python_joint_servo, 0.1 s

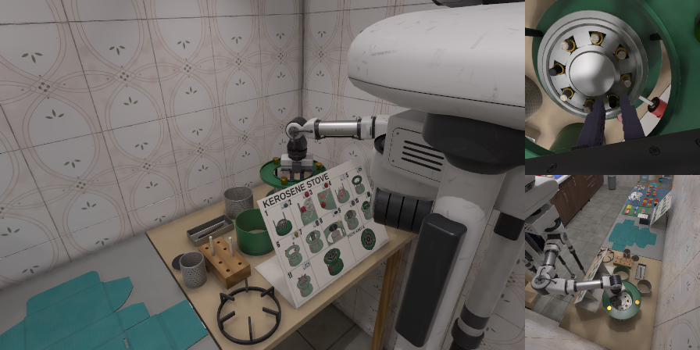R joints 70 92 -96 99 -88 84 -107, 729 -183 131, 0 0 -100, -70 -71 0, 21. Torso joints 658. Base. Camera 21 462 671, 73 -51 -45, -59 -80 -5
arm.servo_j([1.215, 1.613, -1.670, 1.722, -1.543, 1.467, -1.860])
arm.gripper.move(0.021)
torso.move(0.658)
base.move(0.000, 0.000, 0.000)

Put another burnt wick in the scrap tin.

arm.servo_j([1.213, 1.602, -1.684, 1.721, -1.556, 1.455, -1.857])
